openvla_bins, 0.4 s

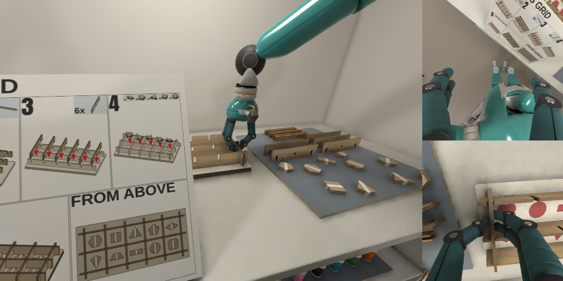R 80 20 461, -7 91 41, -98 2 -20, 0, tips 0 -10 145, 12 7 146, -12 7 146. L -273 -150 -116, 0 91 42, 70 -30 65, 126, tips 0 75 145, 12 -74 147, -12 -74 147. Base. Head -46 25. Camera 269, 0 -91 -42

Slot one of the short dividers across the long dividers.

128 130 129 128 128 128 0 128 112 137 128 140 134 128 140 134 128 128 128 128 128 128 255 128 128 128 128 128 128 128 128 128 128 128 128 128 128
